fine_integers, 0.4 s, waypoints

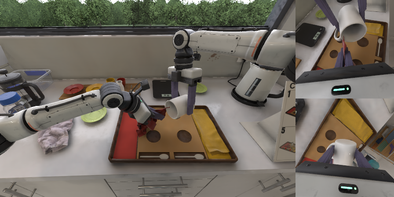R 507 -169 124, -27 -7 -96, -86 -44 28, 76. L 506 -80 75, 29 -65 -71, -91 -41 0, 4. Base. Head -3 39. Camera 156 -5 464, 78 -4 -63, -5 -100 0
50697,-16931,12440,24845,-15345,-2926,7557,50623,-8032,7469,21546,-13996,8958,420,0,0,0,-531,6802

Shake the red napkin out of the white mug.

51411,-18572,13240,24438,-15930,-2424,3660,50119,-6203,6069,21778,-13930,8744,159,-1,6,5,-537,6804
